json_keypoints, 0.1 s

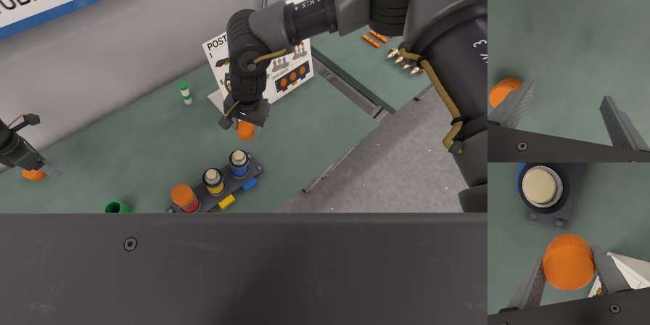R 473 -8 161, 1 0 -100, 39 92 1, 53. L 386 600 94, -1 0 -100, -61 -79 1, 80. Base. Camera 110 0 719, 41 0 -91, 0 -100 0
{"right": {"points": [471.8, -7.8, 280.7, 458.3, -41.1, 160.5, 487.0, 26.0, 160.9]}, "left": {"points": [387.2, 600.3, 214.2, 355.4, 560.4, 94.5, 417.0, 639.5, 93.8]}, "base": [0.0, 0.0, 0.000]}

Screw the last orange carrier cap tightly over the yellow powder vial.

{"right": {"points": [430.1, 5.7, 302.6, 422.2, -25.8, 182.8, 437.7, 35.7, 182.4]}, "left": {"points": [390.3, 654.5, 212.8, 359.9, 614.4, 92.9, 420.7, 694.0, 92.8]}}
